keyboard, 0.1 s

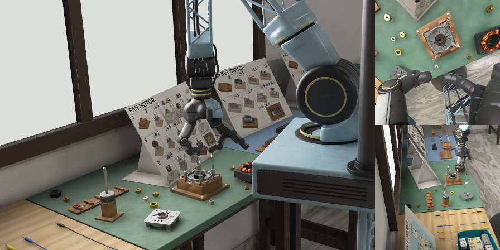R 21 571 1610, 0 100 0, 94 0 33, 24, tips 0 -25 158, 30 125 157, 0 22 160, -30 125 157. Base. Camera 1524, -2 29 96, 100 6 0

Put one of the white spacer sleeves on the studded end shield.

> d1 f1 s8 e3 x1
